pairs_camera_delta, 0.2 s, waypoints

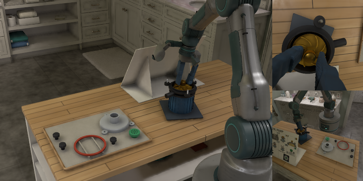R 195 -41 1439, -16 87 46, -97 -6 -22, 33. Camera 805, 2 -88 -48

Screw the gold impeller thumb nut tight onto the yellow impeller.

position x=+4 y=+4 z=-6 rotation rx=+0.6 ry=-27.6 rz=-15.1
